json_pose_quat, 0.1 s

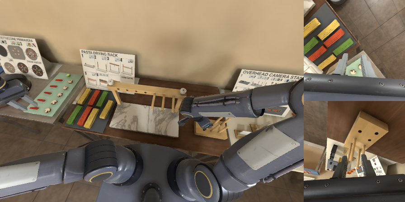R 319 -244 168, 11 -63 -77, 89 41 -21, 32. L 212 599 303, 0 0 -100, -72 69 0, 30. Base. Camera 41 13 731, 55 9 -83, 16 -99 0
{"right": {"position": [0.319, -0.244, 0.168], "rotation": [0.218, 0.477, 0.812, -0.257], "gripper": 0.032}, "left": {"position": [0.212, 0.599, 0.303], "rotation": [0.002, 0.391, -0.920, 0.000], "gripper": 0.030}, "base": [0.000, 0.000, 0.000]}

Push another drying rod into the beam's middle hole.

{"right": {"position": [0.327, -0.270, 0.146], "rotation": [0.247, 0.583, 0.726, -0.267]}}
